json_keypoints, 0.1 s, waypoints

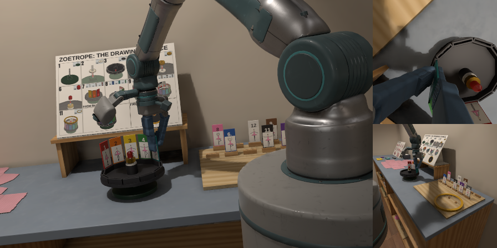R 534 375 856, 0 -1 -100, -59 81 0, 2. Base. Camera -696 223 1213, 97 4 -23, 1 -99 -11
{"arm": {"points": [534.4, 375.4, 976.3, 540.6, 366.0, 856.4, 527.9, 383.5, 856.3]}, "base": [0.0, 0.0, 0.000]}

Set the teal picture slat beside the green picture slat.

{"arm": {"points": [534.2, 375.3, 976.6, 543.6, 362.5, 856.6, 525.4, 387.2, 856.5]}, "base": [0.7, 0.5, 0.001]}
